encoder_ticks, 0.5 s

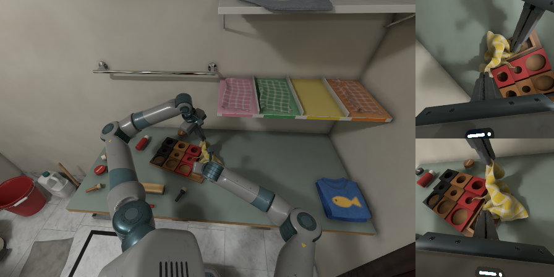R joints 81 -17 -87 93 53 -61 69, 445 414 34, 22 66 -72, 75 -58 -31, 2. L joints 83 81 -63 113 90 -93 -50, 526 498 123, 29 -5 -95, -95 -14 -28, 3. Torso joints 496. Base. Camera 107 -87 834, 44 56 -71, 77 -63 -3
2972,1857,1056,3102,2656,1351,2835,2,2997,2968,1331,3338,3077,986,1475,3,496,0,0,2048

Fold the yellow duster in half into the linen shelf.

2959,1848,1041,3073,2677,1357,2817,1,2993,2966,1325,3336,3065,967,1469,1,495,0,0,2048
